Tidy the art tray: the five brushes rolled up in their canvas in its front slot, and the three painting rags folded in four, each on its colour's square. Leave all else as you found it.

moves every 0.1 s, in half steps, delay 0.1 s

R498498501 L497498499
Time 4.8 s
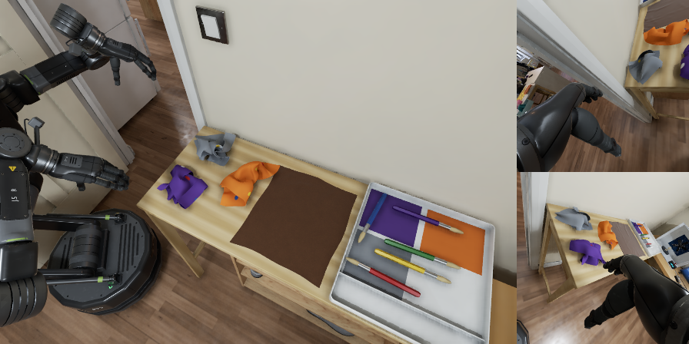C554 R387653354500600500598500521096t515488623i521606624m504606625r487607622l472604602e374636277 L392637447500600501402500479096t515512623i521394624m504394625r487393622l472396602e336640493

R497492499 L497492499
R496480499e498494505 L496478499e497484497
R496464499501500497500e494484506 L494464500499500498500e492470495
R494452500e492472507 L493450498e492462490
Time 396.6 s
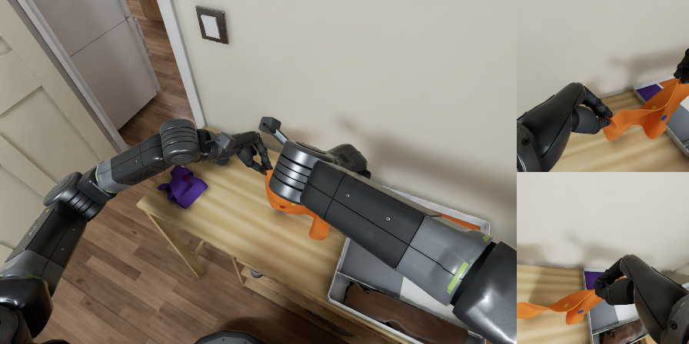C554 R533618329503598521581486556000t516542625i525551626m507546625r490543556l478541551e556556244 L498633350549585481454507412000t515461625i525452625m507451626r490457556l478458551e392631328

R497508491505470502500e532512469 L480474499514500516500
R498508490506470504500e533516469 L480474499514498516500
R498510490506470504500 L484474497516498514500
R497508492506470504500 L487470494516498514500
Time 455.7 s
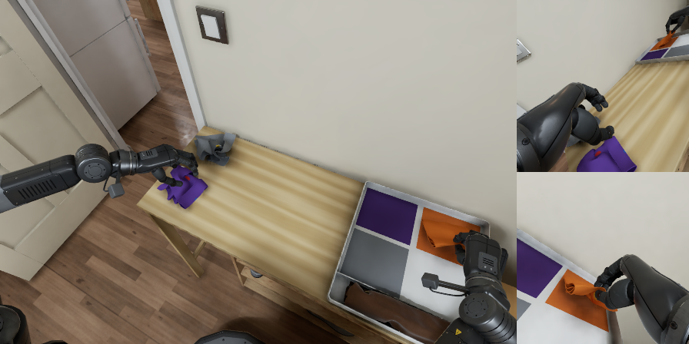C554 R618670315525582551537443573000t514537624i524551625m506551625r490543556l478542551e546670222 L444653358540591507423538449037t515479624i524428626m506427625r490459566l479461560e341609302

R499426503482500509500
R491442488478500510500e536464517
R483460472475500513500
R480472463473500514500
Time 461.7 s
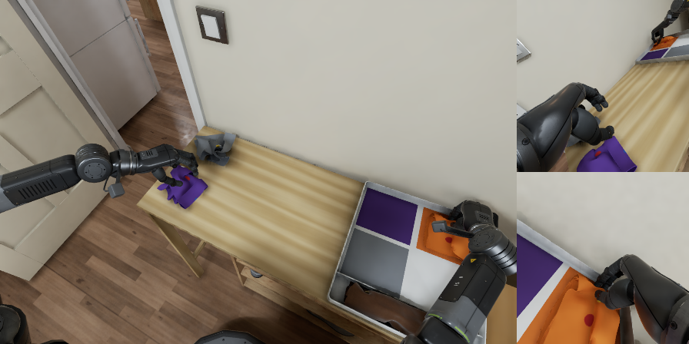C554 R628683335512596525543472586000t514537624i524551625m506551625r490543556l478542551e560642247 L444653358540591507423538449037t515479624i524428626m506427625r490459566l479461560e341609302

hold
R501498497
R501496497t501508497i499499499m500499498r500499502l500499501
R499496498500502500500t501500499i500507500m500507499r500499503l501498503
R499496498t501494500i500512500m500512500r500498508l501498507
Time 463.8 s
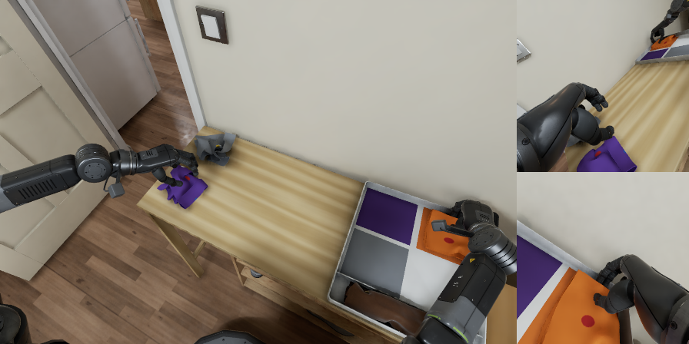C554 R628683335513596525544472586019t515530624i524564625m506564625r490540566l478540559e559643247 L444653358540591507423538449037t515479624i524428626m506427625r490459566l479461560e341609302

R502488499
R502474499
R497462497502500499500
R493456492
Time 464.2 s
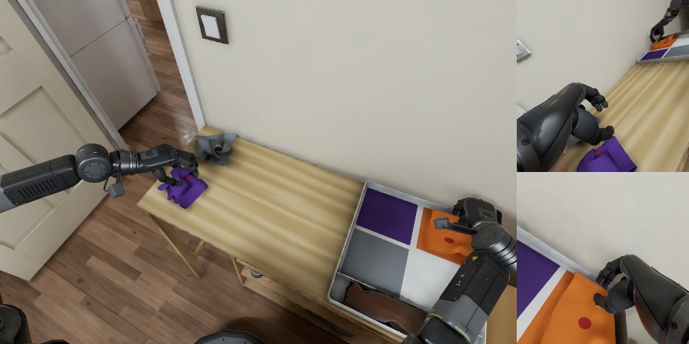C554 R629679335513596525544472585019t515530624i524564625m506564625r490540566l478540559e560642247 L444653358540591507423538449037t515479624i524428626m506427625r490459566l479461560e341609302

R486456484
R480460475498498501500
R475466471
R475466473497500503500
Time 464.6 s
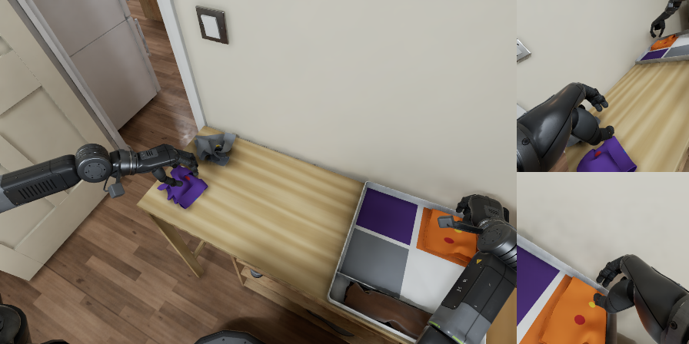C554 R625670332513596525543472586019t515530624i524564625m506564625r490540566l478540559e559646243 L444653358540591507423538449037t515479624i524428626m506427625r490459566l479461560e341609302

R473466473
R473466473497500503500
R477470472
R483472476
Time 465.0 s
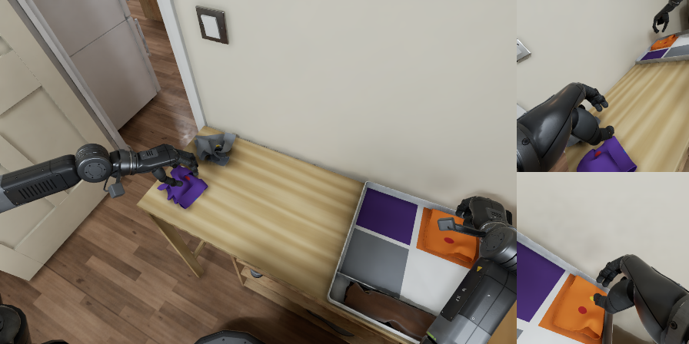C554 R619664326511597523544474586019t515530624i524564625m506564625r490540566l478540559e558651239 L444653358540591507423538449037t515479624i524428626m506427625r490459566l479461560e341609302

R485478482498500501500
R487484488
R493490492
R499496496
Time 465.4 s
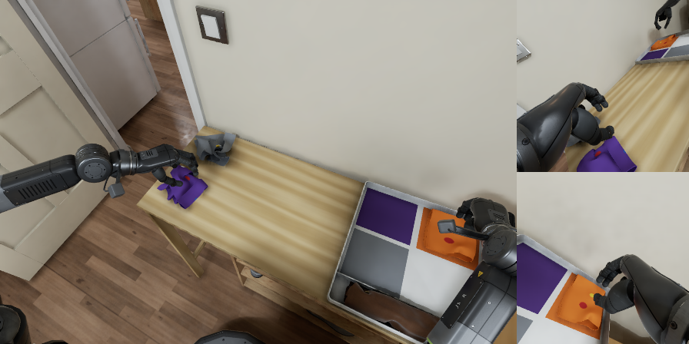C554 R616660323511597522544475586019t515530624i524564625m506564625r490540566l478540559e558653237 L444653358540591507423538449037t515479624i524428626m506427625r490459566l479461560e341609302

hold
hold
R481492488500498500500t500493500i500507500m500507500e489514498
R458488477500496500500
R437484467502496499500
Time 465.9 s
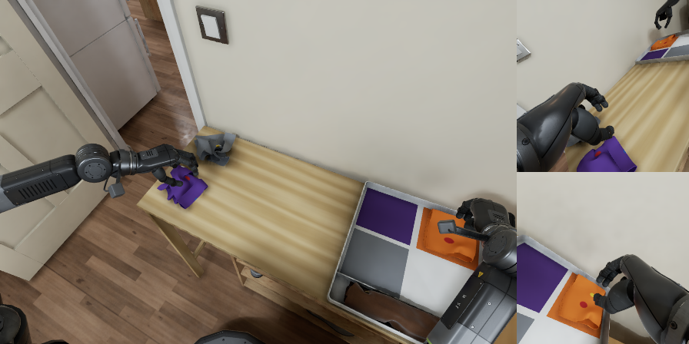C554 R615659322511597522544475587022t515528624i524565625m506565625r490540566l478540559e557654237 L444653358540591507423538449037t515479624i524428626m506427625r490459566l479461560e341609302

R423482464502496499500
R416484460502496499500
R414484457503494501500e461542476
R417490458504492501500e456542478
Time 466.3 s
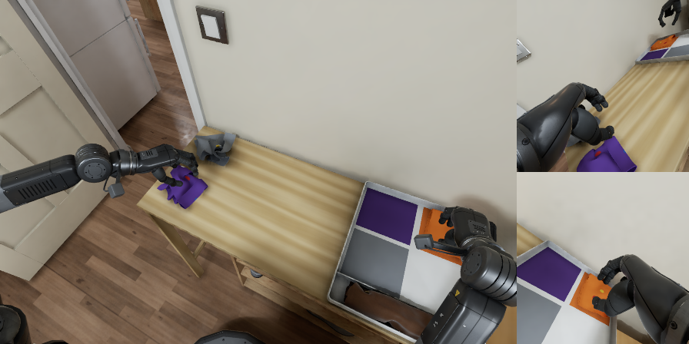C554 R599656315512596524541473587033t515523624i524571625m506571625r490540566l478540559e551663231 L444653358540591507423538449037t515479624i524428626m506427625r490459566l479461560e341609302

R414498461506488498500e454542472
R413502459506486498500
R414504457508484499500
R419506459508484499500
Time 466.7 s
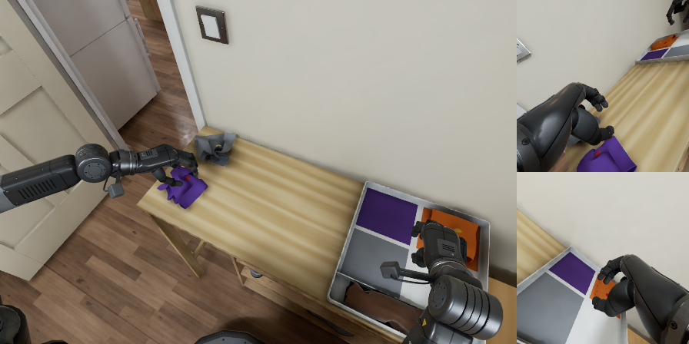C554 R580655306511595529533469589033t515523624i524571625m506571625r490540566l478540559e541672225 L444653358540591507423538449037t515479624i524428626m506427625r490459566l479461560e341609302

R428508464508486499500
R446504475506488500500
R464502483504492499500
R481502490
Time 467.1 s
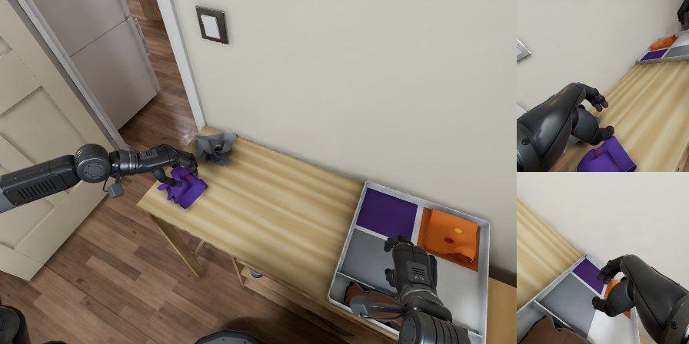C554 R565656299509593536524463590033t515523624i524571625m506571625r490540566l478540559e533678216 L444653357540591507423538449037t515479624i524428626m506427625r490459566l479461560e341609302

hold
R502500499499498503500
hold
hold
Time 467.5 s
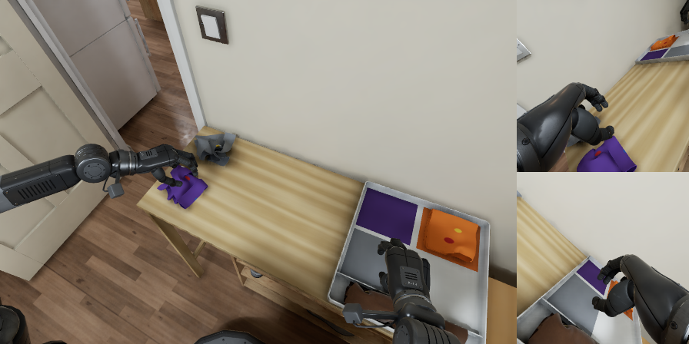C554 R562656298509593536522463590033t515523624i524571625m506571625r490540566l478540559e531679215 L444653358540591507423538449037t515479624i524428626m506427625r490459566l479461560e341609302

hold
hold
hold
R504500501
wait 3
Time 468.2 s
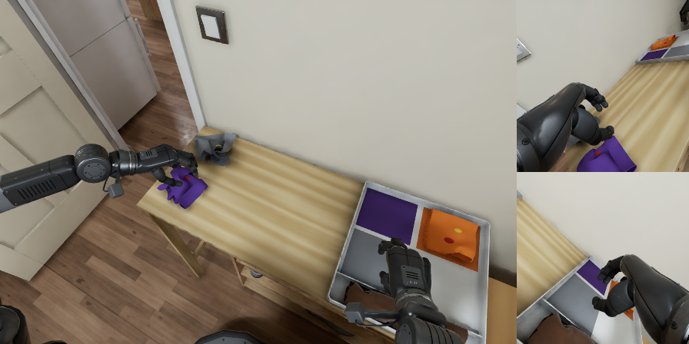C554 R563656298508593536522463590033t515523624i524571625m506571625r490540566l478540559e532679215 L444653358540591507423538449037t515479624i524428626m506427625r490459566l479461560e341609302

R479498507502494499500
R456496520502486499500
R432492531500480500500e492500520
R418490538500476500500e491498527
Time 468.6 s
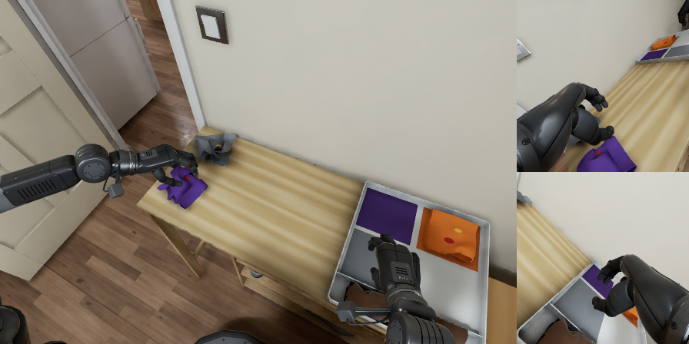C554 R556656301506593537516462591033t515523624i524571625m506571625r490540566l478540559e530679216 L444653357540591507423538449037t515479624i524428626m506427625r490459566l479461560e341609302

R411490543500474500500e486496533
R412492545500474500500
R411492543500474500500
R411492541503474501500
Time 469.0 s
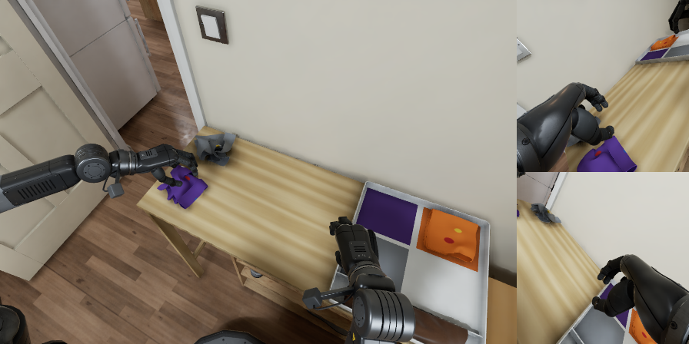C554 R536654310500593537498463593033t515523624i524571625m506571625r490540566l478540559e528678223 L444653358540591507423538449037t515479624i524428626m506427625r490459566l479461560e341609302

R416492543503476501500
R418496544501478502500
R415498548500478500500
R414498550500478500500e494486536
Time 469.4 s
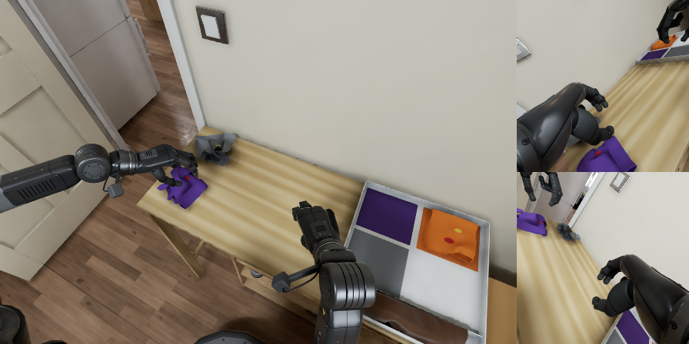C554 R517653320493593537481462591033t515523624i524571625m506571625r490540566l478540559e522677231 L444653358540591507423538449037t515479624i524428626m506427625r490459566l479461560e341609302

R420496548501482502500e512482532
R429498540501484502500e505484530
R445496530503486501500e503486525
R463496522503490501500e509488518
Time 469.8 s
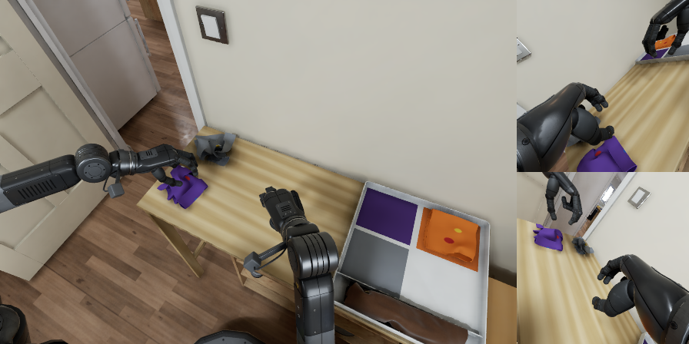C554 R500653330488593535469462587033t515523624i524571625m506571625r490540566l478540559e521673239 L444653358540591507423538449037t515479624i524428626m506427625r490459566l479461560e341609302

R484498510e508492510
R496500501
R501498497500500500500
hold
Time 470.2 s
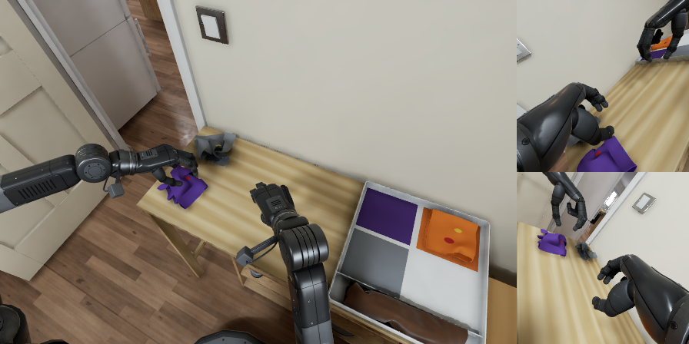C554 R496653332487592536467462586033t515523624i524571625m506571625r490540566l478540559e522672241 L444653358540591507423538449037t515479624i524428626m506427625r490459566l479461560e341609302

hold
L487502500501494502500
L472508504503484503500
L456512507504476505500
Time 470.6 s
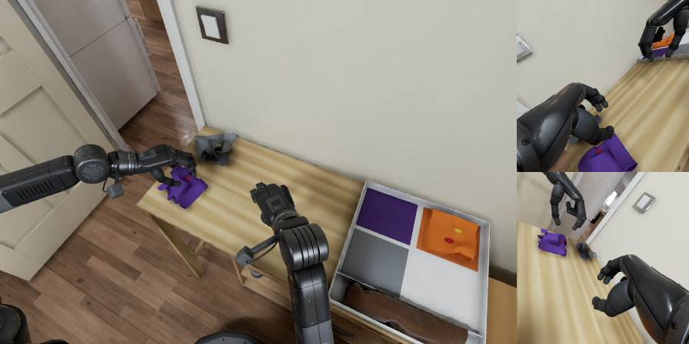C554 R496653332487593535467462586033t515523624i524571625m506571625r490540566l478540559e523672241 L442654358539592508424537447037t515479624i524428626m506427625r490459566l479461560e340609301

L444512510506472506500
L438514510506470506500
L439518509505470507500
L440516511505468507500
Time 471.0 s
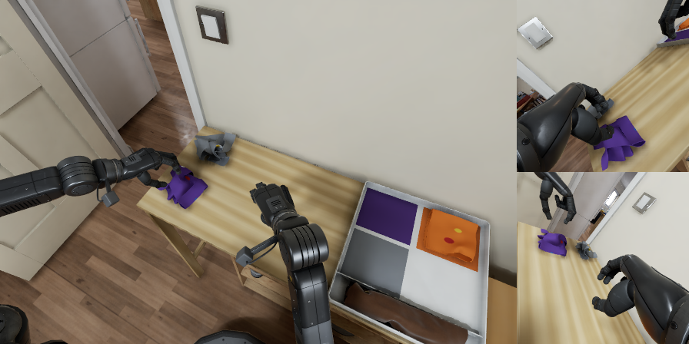C554 R496653332487593536467462586033t515523624i524571625m506571625r490540566l478540559e523672241 L429657361532592520435537433037t515479624i524428626m506427625r490459566l479461560e335604294

L443514514507468508500
L448512515506472506500
L453510511506476504500
L464508507504480505500
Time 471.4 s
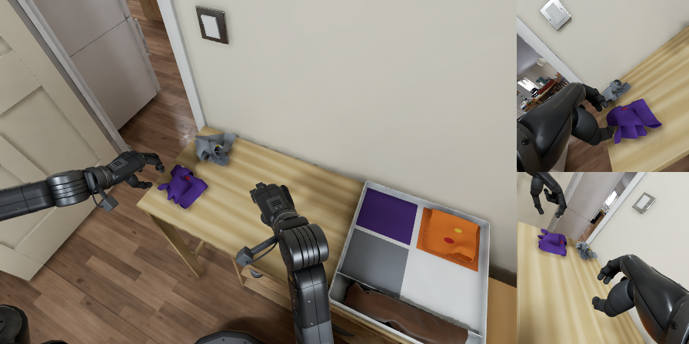C554 R496653332487593536467462586033t515523624i524571625m506571625r490540566l478540559e523672241 L416661364523593530449537422037t515479624i524428626m506427625r490459566l479461560e332600289

L474506505504486505500
L489502504
L496500501500498500500
L502498499
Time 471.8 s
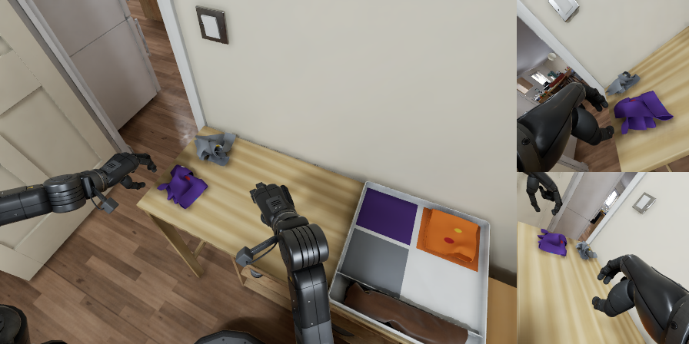C554 R496653332487593536467462586033t515523624i524571625m506571625r490540566l478540559e523672241 L411662365518593533455538419037t515479624i524428626m506427625r490459566l479461560e332599287

hold
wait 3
L504498501
hold
hold
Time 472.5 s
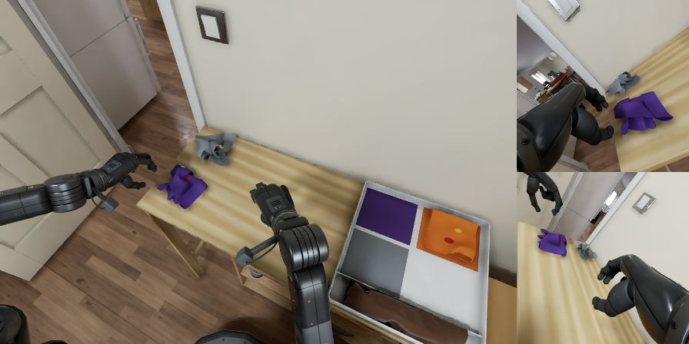C554 R496653332487593536467462586033t515523624i524571625m506571625r490540566l478540559e523672241 L412662365518593533456538419037t515479624i524428626m506427625r490459566l479461560e332599287

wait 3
Le500490500
hold
Le503486503
Le507482508
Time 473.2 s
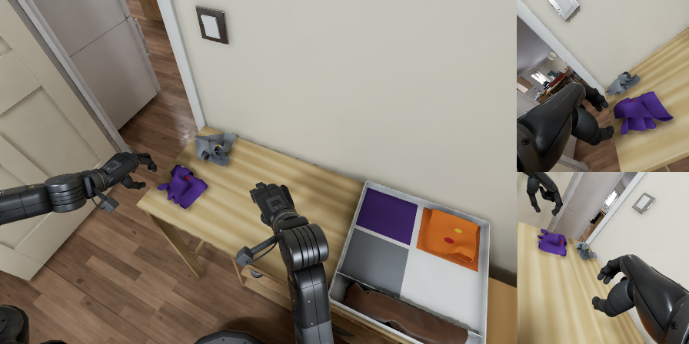C554 R496653332487592536467462586033t515523624i524571625m506571625r490540566l478540559e522672241 L412662365518593533455538419037t515479624i524428626m506427625r490459566l479461560e332598287

hold
Le501484502
Le504482505
Le507480508
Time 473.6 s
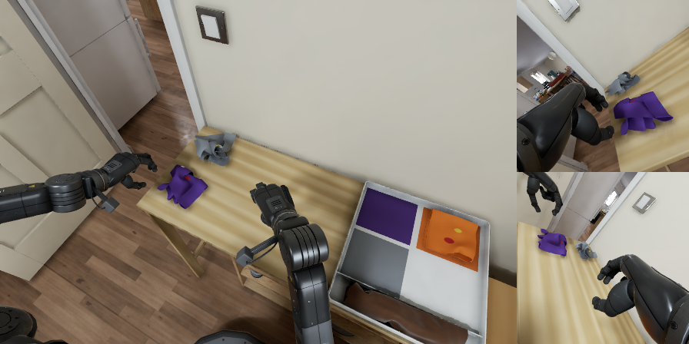C554 R496653332487593536467462586033t515523624i524571625m506571625r490540566l478540559e523672241 L412662366518593533455538419037t515479624i524428626m506427625r490459566l479461560e333595289

L502498499
Le506480506
Le510476509
Le510476509
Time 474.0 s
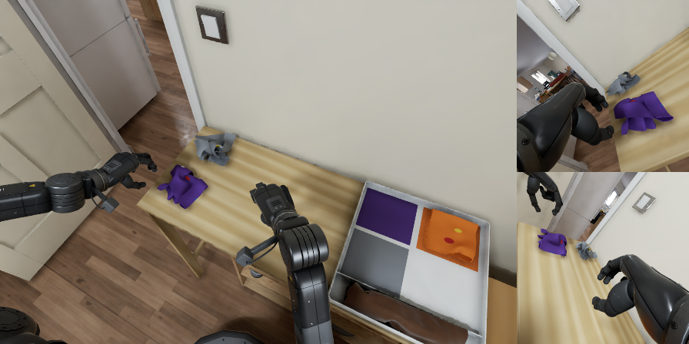C554 R496653332487593535467462586033t515523624i524571625m506571625r490540566l478540559e523672241 L411662366518593533456538419037t515479624i524428626m506427625r490459566l479461560e334591290

L502496499e512476510
Lt500498500i500503500m500502500e509476507
L502500499501506502500t500495500i500505500m500505500
L501502502501514502500
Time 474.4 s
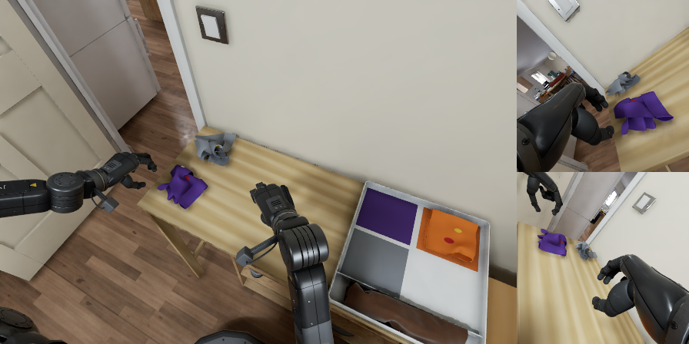C554 R496653332487593536467462586033t515523624i524571625m506571625r490540566l478540559e523672241 L411662365518593533456538419036t515479624i524428626m506428625r490459566l479461560e336586292

L499506504500524500500t500499500i500502500m500501500
L498506507500530500500t501495499i500504499m500502499r500500499l500500499
L498508505499532503500t500501500i500501500m500501500r500501500l500499500
L498508505501532502500t500496499i500502499m500503499l500500499
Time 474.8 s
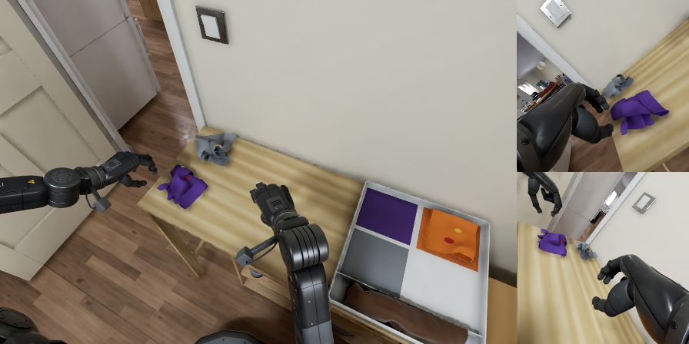C554 R496653332487593536467462586033t515523624i524571625m506571625r490540566l478540559e522672241 L411663366523593530443538427027t515475624i524433626m506432625r490459566l479461560e336587292

L498508507500532500500t500493499i500503499m500504499r500500498l500500498
L498508507500532500500t500500501i500499500m500500501r500500501l500500501
L498510507498532501500t500502501m500498501r500500501l500500501
L498510507498532501500i500497501
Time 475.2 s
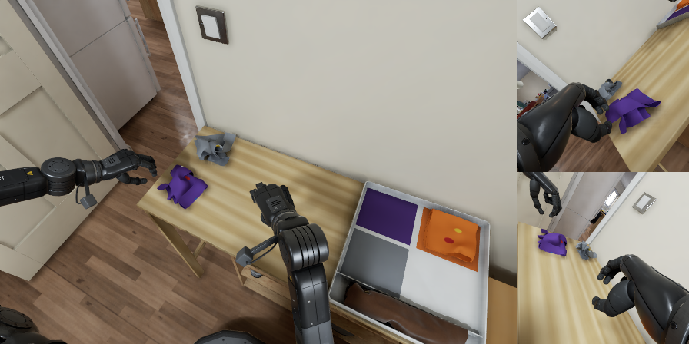C554 R496653332487593536467462586033t515523624i524571625m506571625r490540566l478540559e522672241 L410665368528593524426537443019t515470623i524436625m506435624r490460564l479461558e335591293

L500510506501532502500m500499500
L500508506501532502500
L498508505500532500500e500592500
L496510506500532500500e511600507
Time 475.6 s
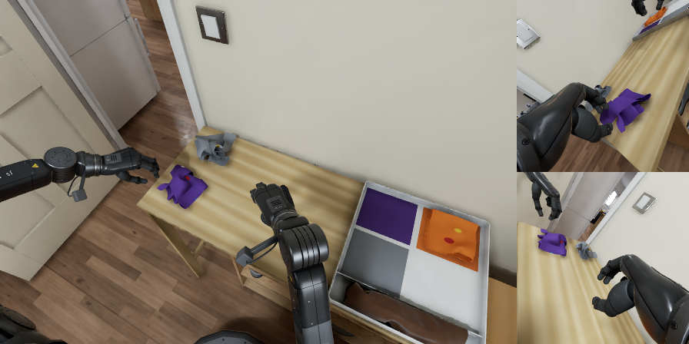C554 R496653332487593536467462586033t515523624i524571625m506571625r490540566l478540559e523672241 L410668369532593516415536463025t515473624i524433626m506433625r490460566l479461560e336602295

L496510506501532502500
L498508505499534503500
L499512504499534503500
L499510504501532502500
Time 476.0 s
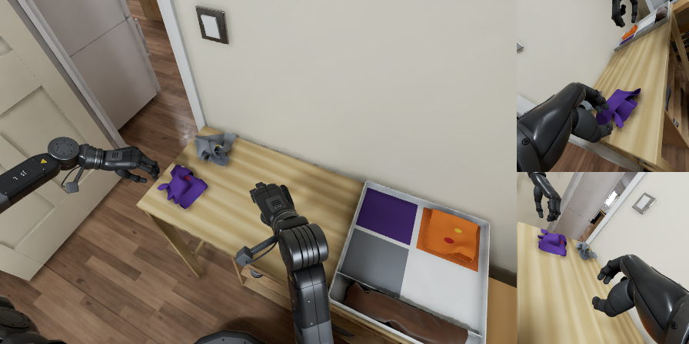C554 R496653332487593536467462586033t515523624i524571625m506571625r490540566l478540559e522672241 L409671370535594507408535484025t515473624i524433626m506433625r490460566l479461560e339620297

L499510504499532503500
L499510504498532501500
L507518502500524500500
L512530498501516502500
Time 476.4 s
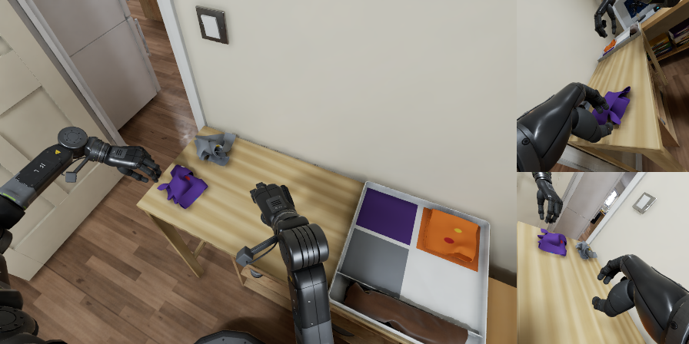C554 R496653332487593536467462586033t515523624i524571625m506571625r490540566l478540559e523672241 L408673371535594499407535507025t515473624i524433626m506433625r490460566l479461560e349630304

L511532496
L509524497
L506512498500500500500
hold
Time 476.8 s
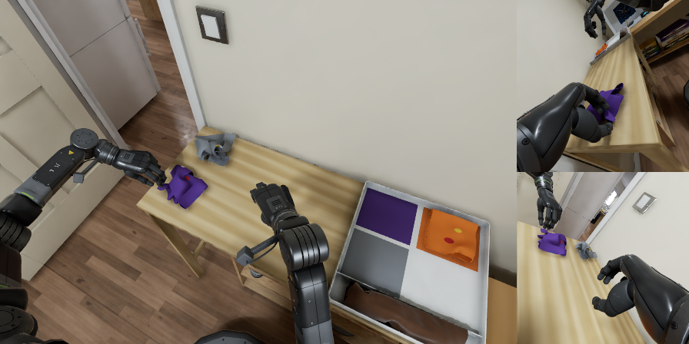C554 R496653332487593535467462586033t515523624i524571625m506571625r490540566l478540559e522672241 L410680371534594496407534514025t515473624i524433626m506433625r490460566l479461560e353634307

hold
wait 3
L499496496
hold
hold
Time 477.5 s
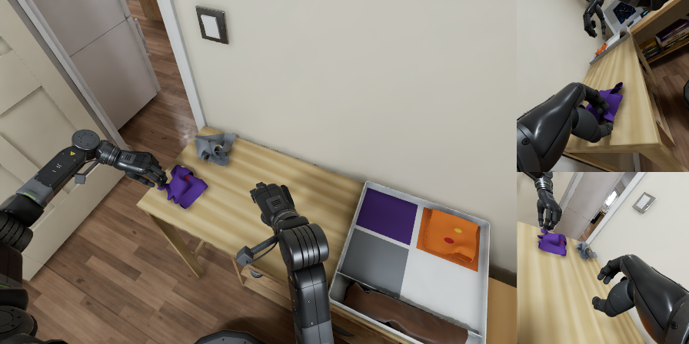C554 R496653332487593535467462586033t515523624i524571625m506571625r490540566l478540559e522672241 L410680371534594496407534514025t515473624i524433626m506433625r490460566l479461560e353634307

hold
L506506498
L510516498
L510520498498502501500
L508516497
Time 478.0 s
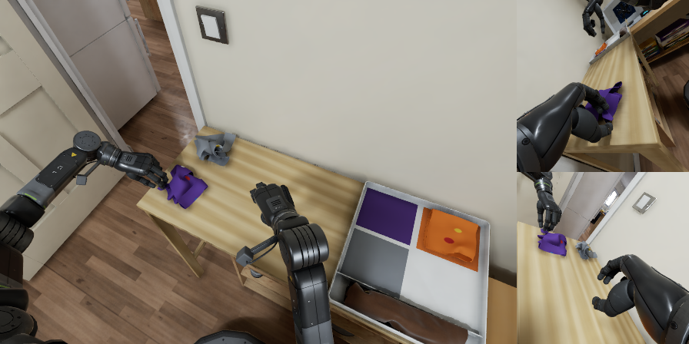C554 R496653332487593536467462586033t515523624i524571625m506571625r490540566l478540559e522672241 L411682371534594496407534514025t515473624i524433626m506433625r490460566l479461560e354635307

L505508496
L503502497
hold
hold
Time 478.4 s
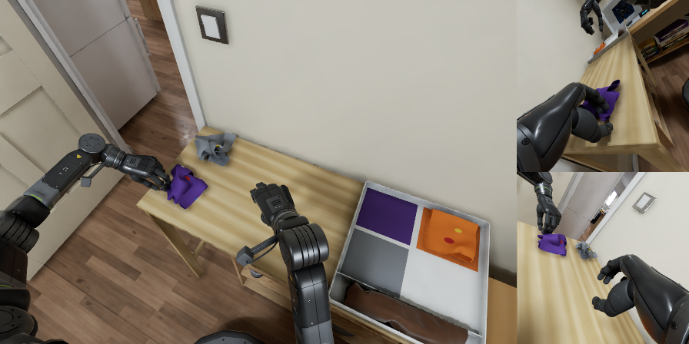C554 R496653332487593535467462586033t515523624i524571625m506571625r490540566l478540559e522672241 L412685371534594495407534514025t515473624i524433626m506433625r490460566l479461560e355636308

hold
Lt500497500i500503500m500503500
Lt500495500i500506500m500505500
Lt500495500m500505500
Lt500496500i500506500m500505500
Lt500496500i500506500m500505500
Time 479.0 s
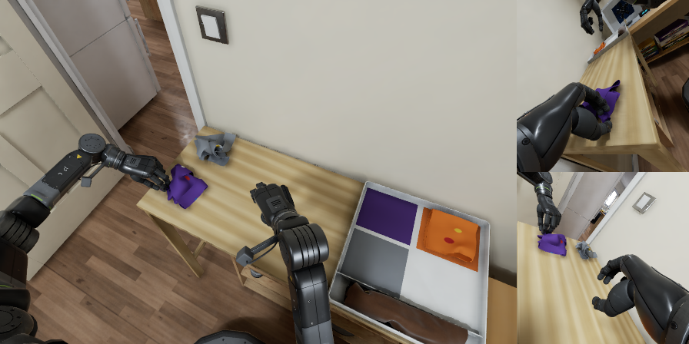C554 R496653332487593535467462586033t515523624i524571625m506571625r490540566l478540559e522672241 L412685371534594495407534514016t515469624i524438626m506437625r490460566l479461560e356636308

Lt500496500i500506500m500505500
Lt500496500i500506500m500505500
Lt500496500i500506500m500505500
Lt500496500i500506500m500505500
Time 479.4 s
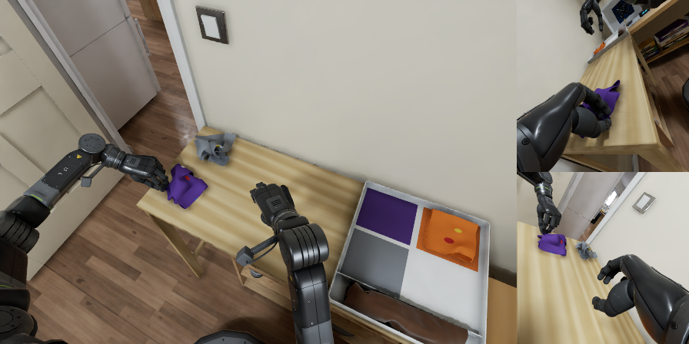C554 R496653332487593535467462586033t515523624i524571625m506571625r490540566l478540559e522672241 L412685371534594495407534514005t515464624i524445626m506443626r490460566l479461560e355636308

Lt500495500i500507499m500506500
Lt500495500i499507498m500506500
Lt500493499m500506499
Li499503499m500502499
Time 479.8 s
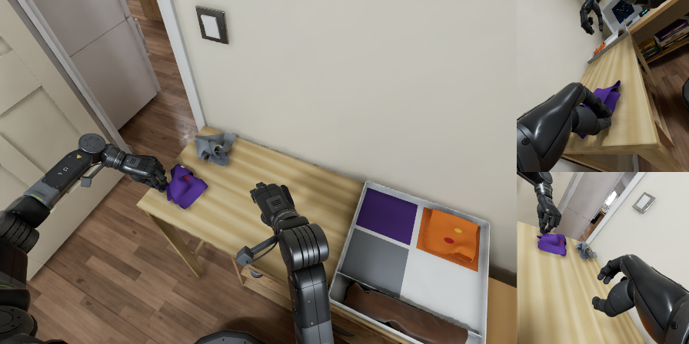C554 R496653332487593535467462586033t515523624i524571625m506571625r490540566l478540559e522672241 L412685371534594495407534514000t514463626i525450626m507450626r490460566l479461560e355636308

Lt501489497i498505498m499503498r500500499l500500499
Lt502485495i497508497m499505497r500500497l501500497
Lt502483494m499506497
Lr500500497l501499497
Lr500500497l501499497
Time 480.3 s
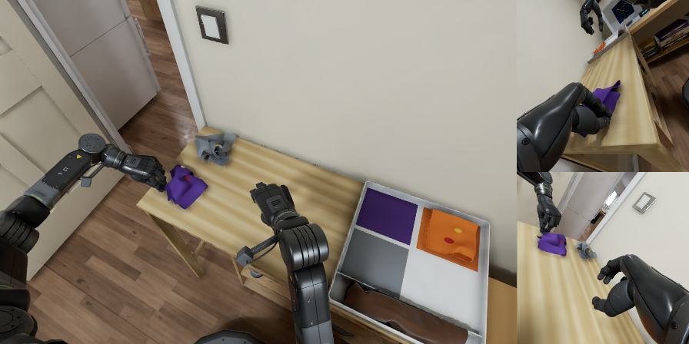C554 R496653332487593535467462586033t515523624i524571625m506571625r490540566l478540559e522672241 L412685371534594495407534514000t513461625i524451625m506453624r490460564l479461557e355636308

Lr500500497
Lr500500497l500500498
Lr500500497l500500498
Ll500500498
Lr500499498l500499498
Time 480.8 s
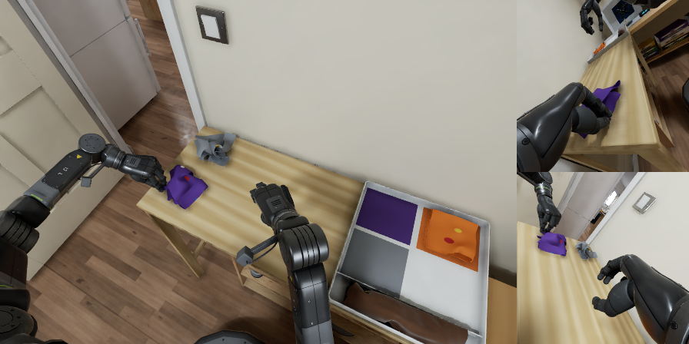C554 R496653332487593535467462586033t515523624i524571625m506571625r490540566l478540559e522672241 L412685371534594495407534514000t513460625i524451625m506452625r491460559l479460553e355636308

hold
Ll500499499
Lr499499499l500499499
hold
L499496498r499499499
L499484496500498500500r500499499
L500470494500496500500r500498499
L505456490500492500500
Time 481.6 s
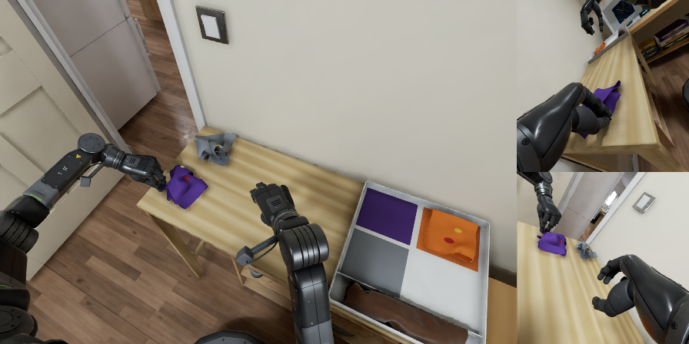C554 R496653332487593535467462586033t515523624i524571625m506571625r490540566l478540559e522672241 L412684371534594495407534514000t513460625i524451625m506452625r490458556l478458551e355636307

L510446486501488502500
L518444485501486502500
L524446485501484502500
L528448483501484502500
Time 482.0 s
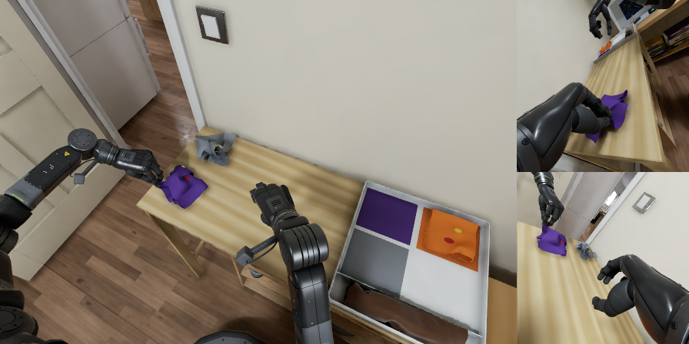C554 R496653332487593535467462586033t515523624i524571625m506571625r490540566l478540559e522672241 L414674369533594498406533506000t513460625i524451625m506452625r490457556l478458551e348630304

L528446483501484502500
L524450485500486500500
L521456488500486500500
L516466492501490502500
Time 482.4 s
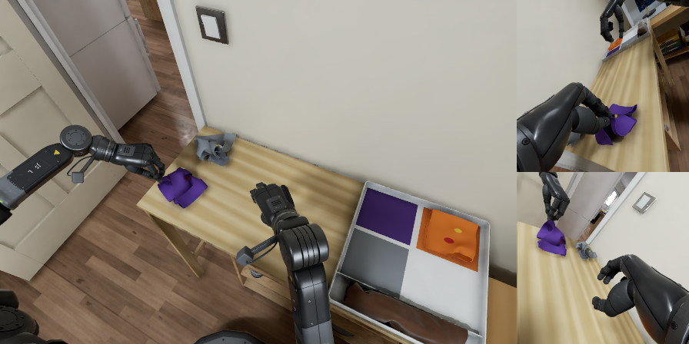C554 R496653332487593535467462586033t515523624i524571625m506571625r490540566l478540559e522672241 L419663366532595502405532495000t513460625i524451625m506452625r490457556l478458551e343622301

L512474493501492502500
L508486497500496500500
L504494499
hold
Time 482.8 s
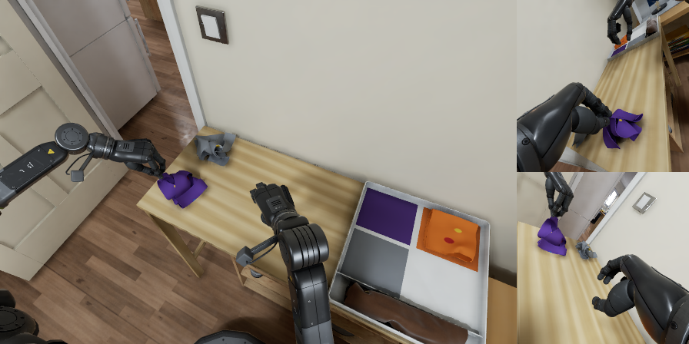C554 R496653332487593536467462586033t515523624i524571625m506571625r490540566l478540559e522672241 L422658365530595504405531490000t513460625i524451625m506452625r490457556l478458551e341618300

hold
hold
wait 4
R497498499500498500500
R491496499503494501500e508498504
